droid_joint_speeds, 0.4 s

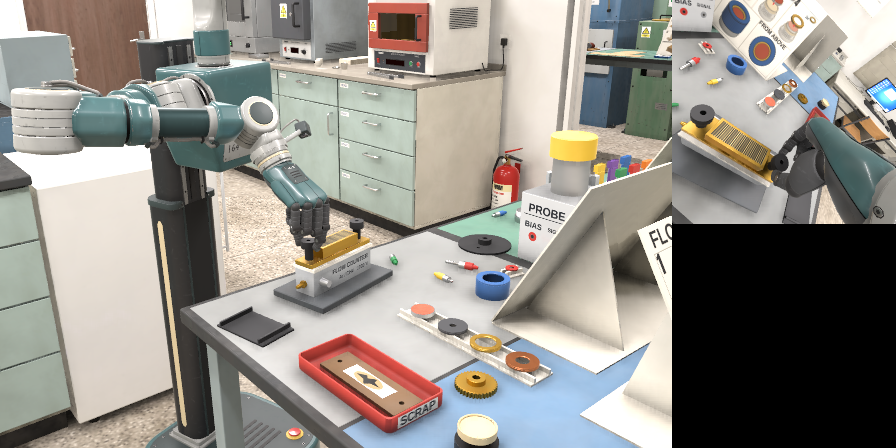R joints 116 70 -117 138 -122 73 -100, 439 -199 112, 0 0 -100, 99 -11 0, 12, tips 14 27 124, 16 63 126, 7 44 69, -10 41 62, -22 41 56. Torso joints 658. Base. Camera 1084 -1032 524, -54 77 -34, 82 57 -2

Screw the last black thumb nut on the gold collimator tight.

[0.00, 0.00, 0.00, 0.00, 0.00, 0.00, 0.00, 0.82, -0.028, -0.017, 0.002, 0.020, 0.018, 0.003, 0.000, 0.000, 0.000, 0.000, 0.000, 0.000, 0.000, 0.000, 0.000, 0.000, 0.000, 0.000, 0.000]
